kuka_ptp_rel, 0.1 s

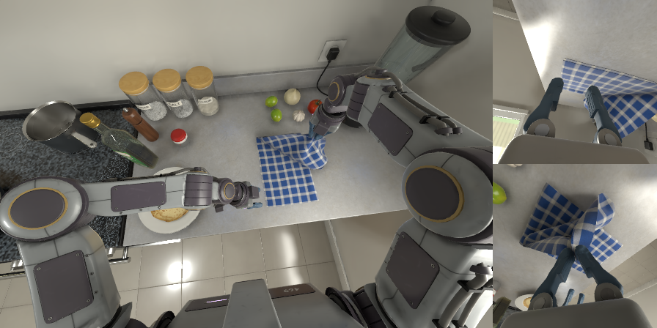R joints 143 0 -9 84 -10 -58 39, 465 -257 1084, 0 0 -100, -62 -79 0, 2. L joints 112 18 65 117 31 -5 102, 304 -51 992, -1 -56 -83, 100 -1 -1, 33. Torso joints 599. Base. Head -7 69. Camera 216 -7 1536, 36 -4 -93, -12 -99 0

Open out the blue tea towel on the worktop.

R: PTP_REL {A1 -0.12, A2 0.02, A3 -0.15, A4 -0.16, A5 -0.42, A6 -0.29, A7 -0.90}
R: GRIP(4.4)
L: PTP_REL {A1 -2.04, A2 -2.97, A3 -0.63, A4 -2.92, A5 -0.70, A6 0.95, A7 -0.42}
